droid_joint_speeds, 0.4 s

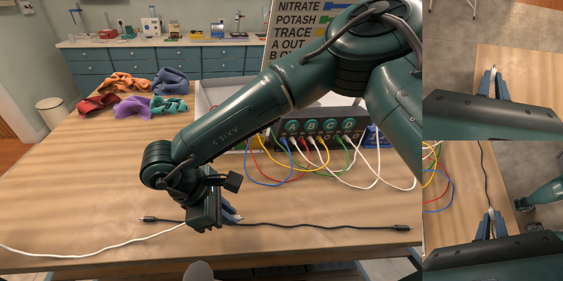R joints 113 -3 -118 106 -70 92 12, 326 -58 919, 3 -57 -82, -100 6 -7, 12. L joints 110 97 -116 125 -124 97 -69, 319 517 919, 6 50 -86, 99 -12 0, 12. Torso joints 361. Base. Camera 115 -4 1301, 78 -4 -62, -6 -100 0

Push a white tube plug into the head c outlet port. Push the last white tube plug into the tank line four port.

[0.28, 0.61, 0.06, 0.23, -0.12, -0.13, 0.01, 1.00, 0.06, -0.45, 0.24, 0.20, 0.35, 0.22, 0.09, 1.00, 0.000, 0.000, 0.000, 0.000]
